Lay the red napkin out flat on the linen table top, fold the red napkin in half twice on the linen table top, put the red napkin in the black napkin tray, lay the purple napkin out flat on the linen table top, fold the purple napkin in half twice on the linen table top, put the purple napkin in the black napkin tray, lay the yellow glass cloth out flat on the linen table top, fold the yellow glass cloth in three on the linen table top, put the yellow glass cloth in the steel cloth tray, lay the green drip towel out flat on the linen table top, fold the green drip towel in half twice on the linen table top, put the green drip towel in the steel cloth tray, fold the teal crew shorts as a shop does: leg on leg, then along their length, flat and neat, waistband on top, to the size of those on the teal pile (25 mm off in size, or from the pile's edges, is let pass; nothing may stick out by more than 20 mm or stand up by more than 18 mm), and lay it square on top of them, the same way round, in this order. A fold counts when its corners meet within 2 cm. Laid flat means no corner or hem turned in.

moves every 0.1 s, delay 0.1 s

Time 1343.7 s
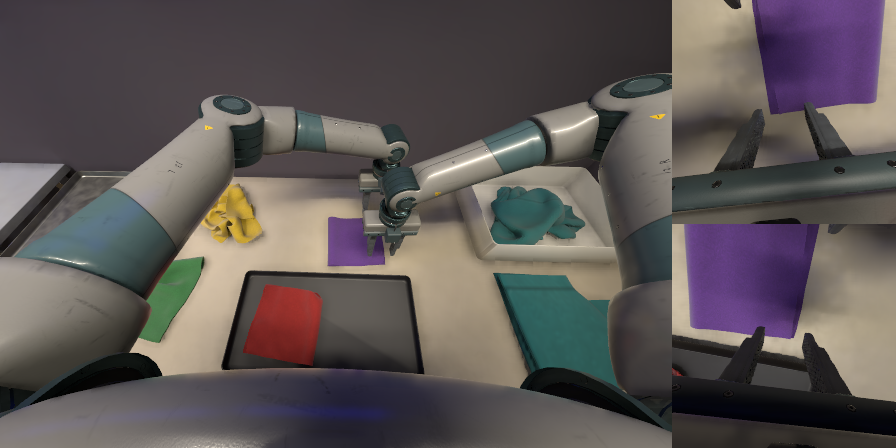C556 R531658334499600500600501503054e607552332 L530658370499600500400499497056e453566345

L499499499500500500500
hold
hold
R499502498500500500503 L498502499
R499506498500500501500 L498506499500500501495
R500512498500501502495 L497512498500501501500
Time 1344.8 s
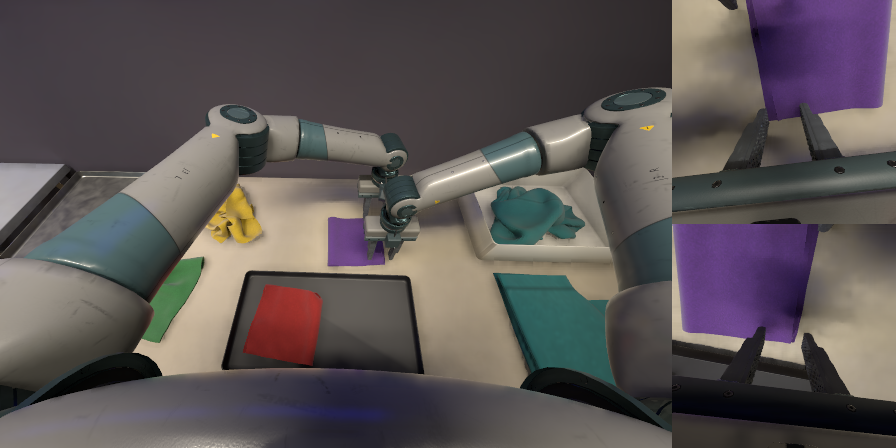C556 R531665334497600500600503502052e608557331 L529665369497600500400497498045e454570344

R499509499 L499508499500500500500
R499508499 L499507499
R499507499 L499507499
R499507500 L499506498
R499505500 L499505498
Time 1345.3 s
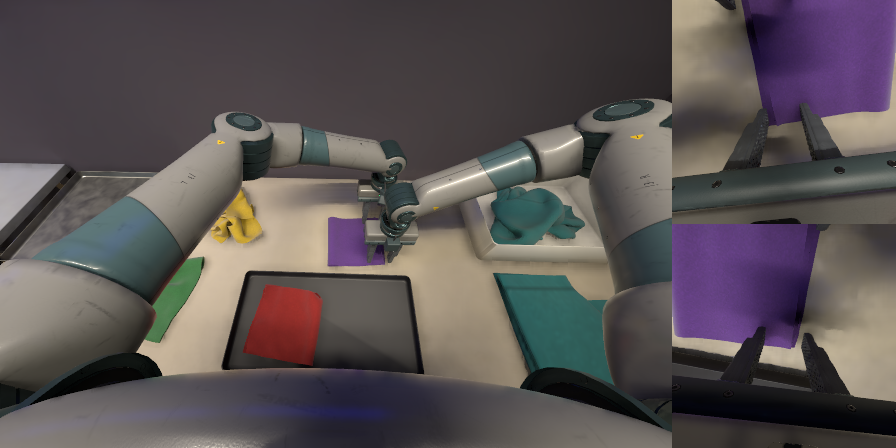C556 R531669334496600500600504501052e608560331 L529669369497600500400497498045e455573343

R499504499
hold
hold
L500502499500500500495
L501502499500500500490
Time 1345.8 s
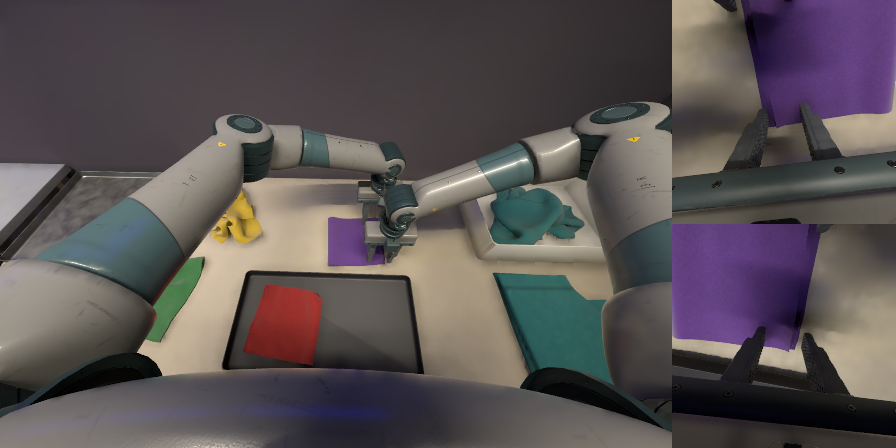C556 R531670335495600500600505501052e608561331 L529670370497600500400497498045e455574343

L502502499
L502502499
L501502499500500501503
hold
hold
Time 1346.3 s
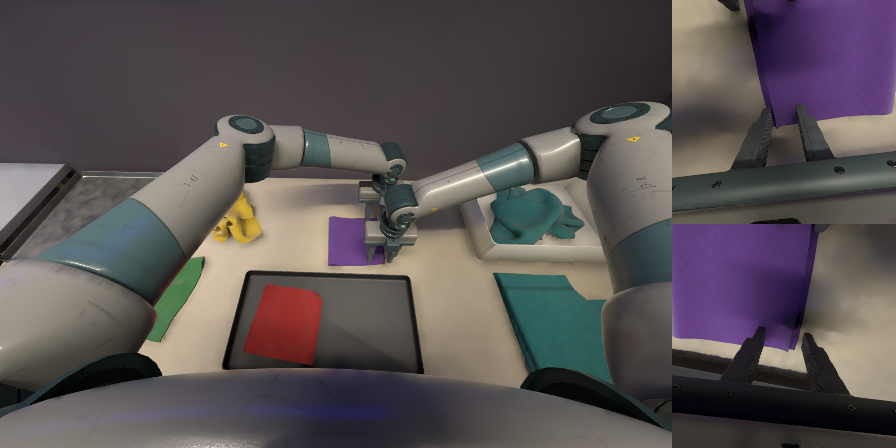C556 R531670335495600500600505501052e608561332 L530670370497600500400497498035e456574343

hold
hold
hold
L501503499500500500505
L502503499500500500510
L503503499
